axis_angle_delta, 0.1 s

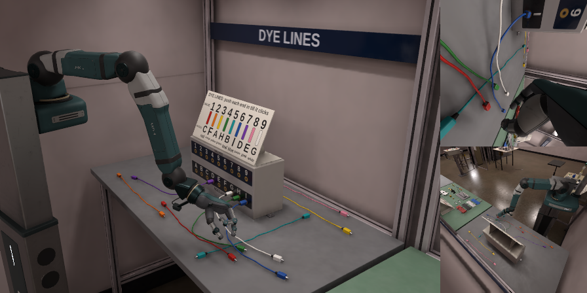R 238 -628 79, -35 -71 -61, 91 -42 -3, 14, tips 16 27 124, 15 68 125, 7 44 74. Base. Camera -563 -1334 737, 70 63 -34, 67 -74 -1

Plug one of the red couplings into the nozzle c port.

position: -0.5 -0.9 -2.5; rotation: 0.13 -0.23 -0.96 0.8; thumb: 0.1 0.0 0.0; index: 0.0 0.0 0.0; middle: 0.0 0.0 0.0
base: 0.0 0.0 0.0
